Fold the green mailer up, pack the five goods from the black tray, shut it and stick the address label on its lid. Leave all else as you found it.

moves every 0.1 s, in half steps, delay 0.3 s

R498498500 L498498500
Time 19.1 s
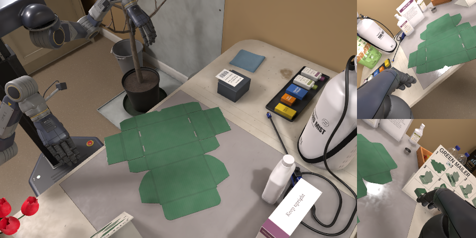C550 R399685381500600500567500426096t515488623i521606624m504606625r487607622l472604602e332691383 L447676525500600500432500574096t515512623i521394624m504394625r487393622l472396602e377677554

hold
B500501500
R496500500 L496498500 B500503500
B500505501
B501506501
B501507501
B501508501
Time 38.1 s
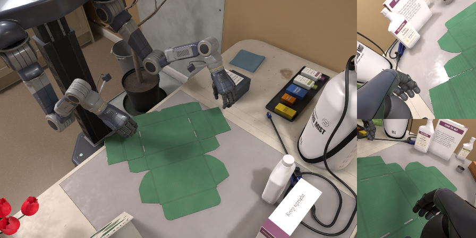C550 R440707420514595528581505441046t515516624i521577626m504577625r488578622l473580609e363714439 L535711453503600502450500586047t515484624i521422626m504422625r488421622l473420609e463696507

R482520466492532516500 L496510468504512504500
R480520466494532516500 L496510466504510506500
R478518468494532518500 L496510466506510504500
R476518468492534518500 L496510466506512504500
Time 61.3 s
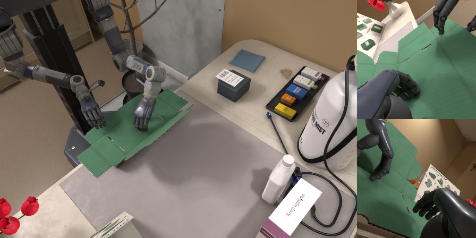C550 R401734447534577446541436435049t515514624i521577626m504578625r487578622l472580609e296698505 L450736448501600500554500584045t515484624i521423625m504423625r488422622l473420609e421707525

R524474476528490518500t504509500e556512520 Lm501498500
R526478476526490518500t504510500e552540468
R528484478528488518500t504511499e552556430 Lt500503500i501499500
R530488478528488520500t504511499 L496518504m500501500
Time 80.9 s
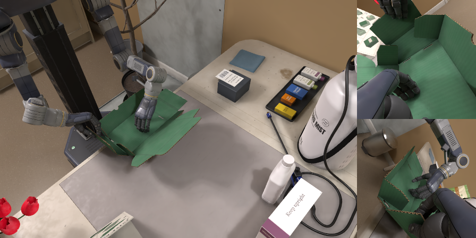C550 R407712417542586471564495577000t515540624i519552625m504552624r487551622l472550609e332712455 L451736447500600500551500586046t515484624i521422625m503422625r488421622l472420609e422706524

R544508546474500522500 Li500496500
R540512542474502522500
R516510514 Lm501498501
R484504474504500498500 Li501497501
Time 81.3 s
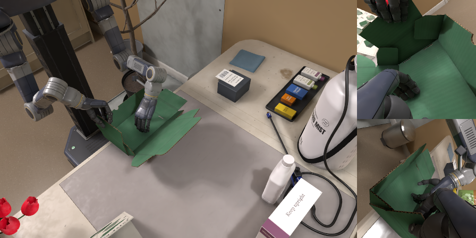C550 R416710427527585454562521576000t515540624i520551625m504551624r487551622l472550609e337710451 L451736447500600500551500586046t515484624i521422626m503422625r488421622l472420609e422706524

R464502450514500490500 Lt500501500
R462508448514502488500
R464514452514502488500
R468516458514502490500
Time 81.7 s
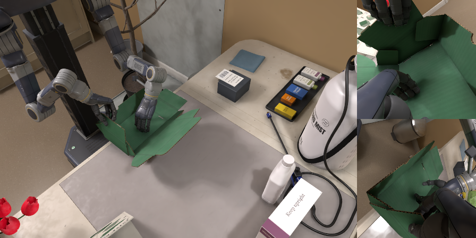C550 R416710427523583449561529574000t515540624i520552625m504551624r487550622l472549609e340709449 L451736447501600500551500586047t515483624i521422625m504422625r488421622l472420609e422706524

R478514470510500494500
L496516504504500498500
Li499497500
hold
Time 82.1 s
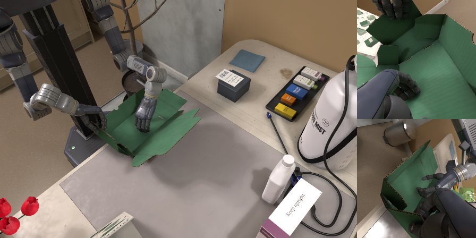C550 R409712419529585456563517576000t515540624i520552625m504551624r487550622l473548609e335711452 L451736447500600500551500586047t515484624i522422626m504422625r488421622l472420609e422706524

R500504496t503532484i499484492m500493496 Lm499498501
Rt501515494i500492497m500497498r501497499
Rt499500500i498500500m500501500r500501500
R500502500t499499500i495502500m500502500r500502500l500502500
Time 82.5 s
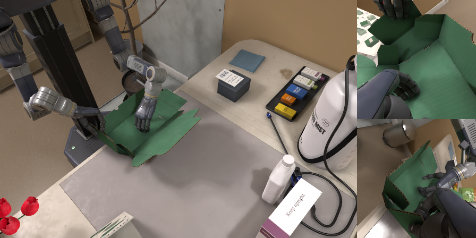C550 R409712418530585457563516576000t515540624i520552625m504551624r487550622l473548609e334711452 L451736447501600499551500586047t515484624i521422625m504422625r488421622l472420609e422706525

Rt499498500i498503500m500503501r500504500l500504500
Rt499497499i500504499m500504500r500504500l499505500
Rt499491500i499511500m500510501r500513500l499515501
Rt499483499i500518500m500513500r500516500l500521501 Lm500498501
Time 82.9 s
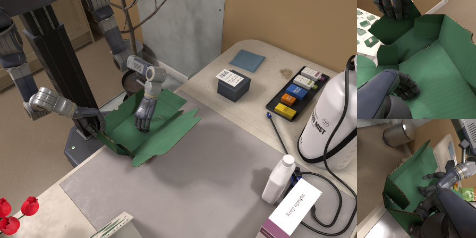C550 R409713418530585457563516576001t516537625i521553626m504553624r487551622l473549608e334711453 L451736447501600500551500586047t515484624i521422625m504422625r488421622l472420609e422706525

Rt500478500i500520501m500523501r500526500l500526501
Rt500476500i501524500m500524501r500521500l500526500
Rt500484500m500519501l500518499
Rm500511500r500510499
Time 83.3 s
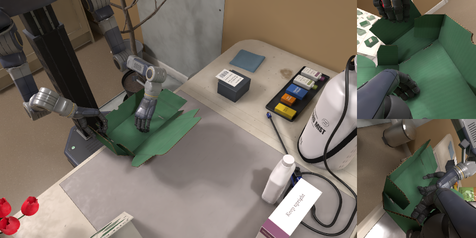C550 R409713418530585457563516576025t515525625i520567625m504564625r487566622l472567610e334711453 L451736447501600500551500586047t515484624i521422625m504422625r488421622l472420609e422706525

Rl501503499 Lt501500501
hold
Ri500501500
R500474500 Lt501500500
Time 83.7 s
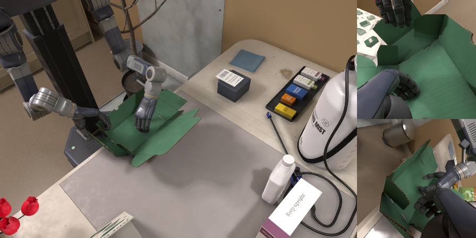C550 R409713418530585457563516576066t515506624i521587625m504587626r487585622l473586610e334711453 L451736447501600500551500586047t515484624i521422625m504422625r488421622l472420609e422706525

R500440502
R500428500504506500500
R496438494510514500500 Li500498501
R494460486514520498500 Lm501499501
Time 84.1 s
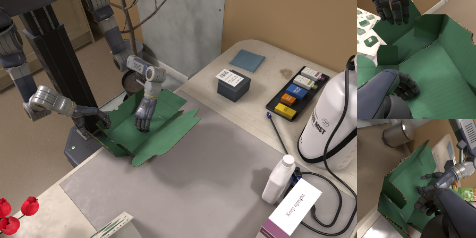C550 R409709418530585457563516576067t515506624i521588625m504588625r487588621l473590609e335711451 L451736447501600500551499586047t515484625i521422625m504422625r488421622l472420609e422706525

R494484484518526498500
R496496482520530500500
R496498482520530500500
R494500484520530498500
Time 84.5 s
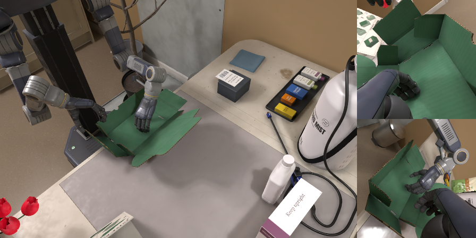C550 R408697416526588461572509569067t515506624i521588625m504588625r487588621l473590609e339707442 L451736447501600500551500586047t515484625i521422626m504422626r488421622l472420609e422706525

R492500484520530498500 Lm500498500
R492500484518530500500 Li499497500
R492500482518530500500
R492500484520530498500
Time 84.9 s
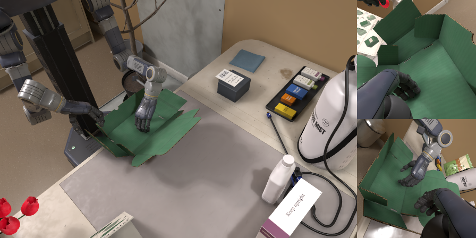C550 R406697412519594471586499551067t515506624i521588625m504588625r487588621l473590609e340707442 L451736447501600499551500586047t515484625i521422626m504422626r488421622l472420609e422706525

R492500484520530498500 Lm499500500
R492500484520530500500 Lt501500499
R494502484520530500500 Li500498500
R494502484518530498500
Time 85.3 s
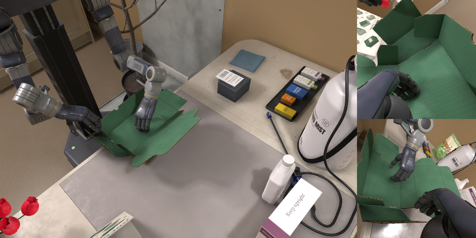C550 R404697409514597481595492529067t515506624i521588625m504588625r487588621l473590609e340707442 L451736447501600500551500586047t515484625i521422625m504421625r488421622l472420609e422706525

R494502482518530498500 L498516504
R492500482520530500500 L498516504t499500501
R494498484520530500500 Lm500500501
R494502484518530498500
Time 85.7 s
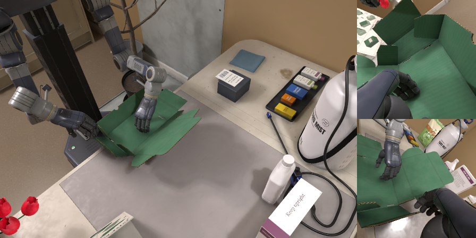C550 R403698406512599493599489505067t515506624i521588625m504588625r487588621l473590609e340707443 L451736447500600500551500586047t516484624i521422625m504422625r488421622l472420609e422706525

R494506484518530498500
R492510484520530498500 Lt499501500
R490514484518530496500
R488522482518530494500
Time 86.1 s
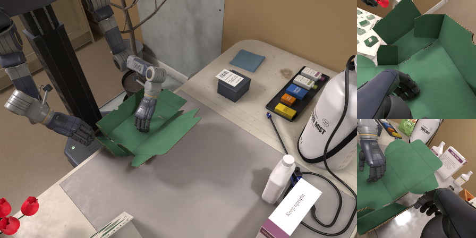C550 R401698402513599506597489481067t515506624i521588625m504588625r487588621l473590609e340707443 L451736447501600500551500586046t516484624i521422625m504422625r488421622l472420609e422706525

R486530480516530492500 Li500497501
R486536482516530492500 Lt498501500
R486542484516532492500
R486546486516532490500
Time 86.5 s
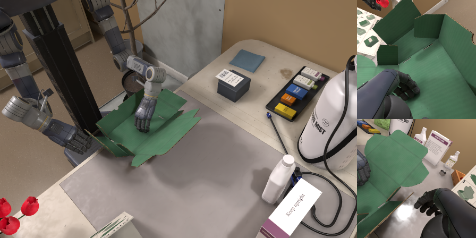C550 R399702399519597517590490457067t515506624i521588625m504588625r487588621l473590609e339709446 L451736447501600500551500586046t516484624i521423625m504422625r488421622l472420609e422706525

R488548486516530490500
R492532490510520494500
R498512498502508498500
R500502500500502500500
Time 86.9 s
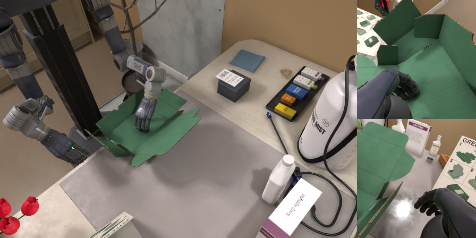C550 R396712395531592523576491436067t515506624i521588625m504588625r487588621l473590609e336712455 L451736447501600500551500586046t515484624i521423625m504422625r488421622l472420609e422706525

hold
hold
hold
Li501496501
R502498502 Lm501500501
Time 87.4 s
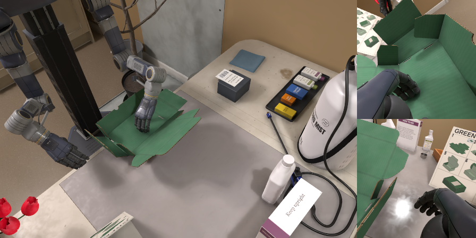C550 R395715394534591524572491431067t515506624i521588625m504588625r487588621l473590609e334712458 L451736447501600500550500586046t515484624i521423625m504422625r488421622l472420609e422706525

hold
R502498500
Lt499501500
Li500496500
R506508508 Lm499500500
R522528530498500502500
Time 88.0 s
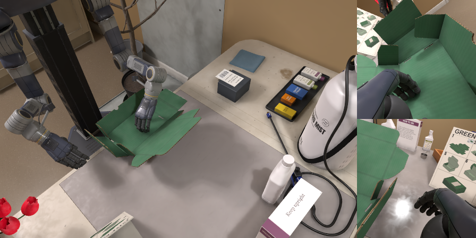C550 R396714394534591524572491431067t515506624i521588625m504588625r487588621l473590609e334712458 L451736447500600499550500586047t514484624i522423626m505422626r488421622l472420609e422706525

R538542550496500504500 Li499496500
R546534558494500504500
R544520554492502506500 Lt500501501
R538504548490502510500
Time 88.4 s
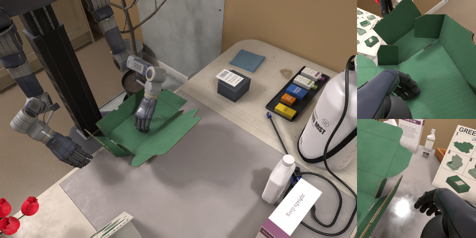C550 R399718398533592523572492431067t515506624i521588625m504588625r487588621l473590609e333713461 L451736447501600500550500586047t514485624i521423625m504422625r488421622l472420609e422706525

R536488544486502514500 Lt501501501i500496501
R534478540482502518500
R534474540478502520500
R534476540480504520500 Lt501501500
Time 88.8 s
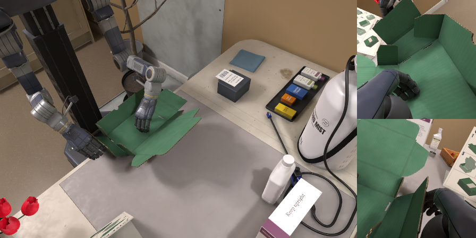C550 R408722409527595516572491431067t515506624i521588625m504588625r487588621l473590609e330714468 L451736447501600500551499586047t514484625i521422625m504422625r488421622l472420609e422706525

R534478538482504518500t501500500
R530484536484506514500 Lt502502499m500501500
R528488534488508512500t502500500
R526486534496508506500t503500500
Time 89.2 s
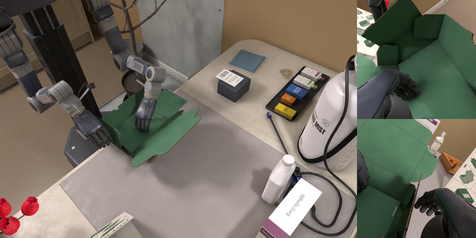C550 R415717417513599501571491430067t514506624i521588625m504588625r487588621l473590609e333713465 L451736447501600500551499586047t514484625i521422626m504422625r488421622l472420609e422706524

R524488532500510502500 Lt500499500
R524498530506514504500
R524506526508514506500t504499500
R514504514504508504500
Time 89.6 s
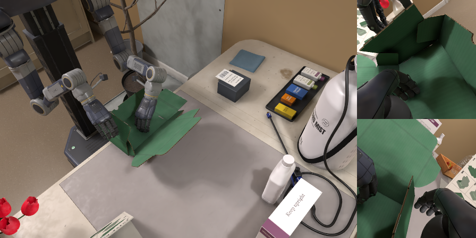C550 R420713424506600493568491427067t513506624i521588625m504588625r487588621l473590609e339712461 L451736447500600499551500586048t516486624i521422626m504422625r488421622l472420609e422706525

R504502504502504502500 Lt499499500
hold
Lt499498500
R496502502
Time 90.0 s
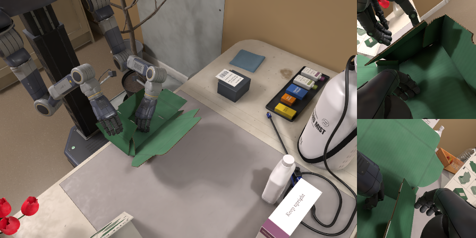C550 R424714428502600496562496421067t515506624i521588625m504588625r487588621l473590609e345711459 L451736447500600499551500586048t516485624i521422626m504422625r488421622l472420609e422706525

R484504508t503499501
R470504514
R464502520
R464502524498500498500t501499500 Lt498498500i500497500
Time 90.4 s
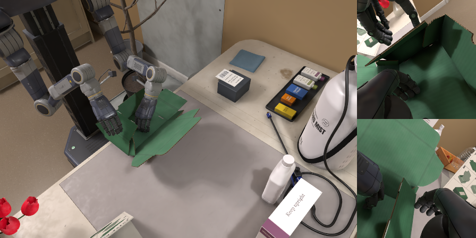C550 R423714429502600497561496421067t516506624i521588625m504588625r487588621l473590609e345711459 L451736447500600499551500586048t516485624i521422626m504422625r488421622l472420609e422706525

R464502526t500499500
R464502526t498500499
R466502526498500500500
R466502526i500498500
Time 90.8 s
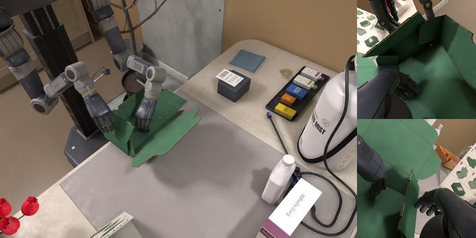C550 R416714433503600496561495421069t518505625i521589625m504588625r487588621l473590609e338713463 L451736447500600500551500586047t515485624i521422625m504422625r488421622l472420609e422706525

R466502528498500498500
R470504526496500496500
R482510516486500490500i501498500 Lt498497500
R492516504476500482500t499501500 Lm500502500
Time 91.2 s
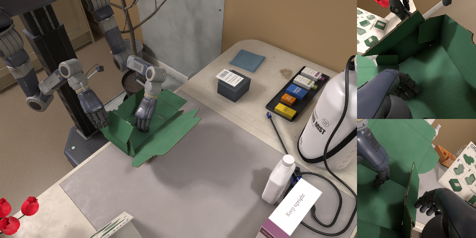C550 R408715439504600495561493421068t516505624i521589625m504588625r487588621l473590609e330714469 L451736447501600500550500586048t515485624i521422625m504422625r488421622l472420609e422706525

R496518502472500478500i501497500
R496518500472500478500 Li500498501
R496520498472500478500e426472544 Lm501502501
R500518496476498482500i500498501e444476536
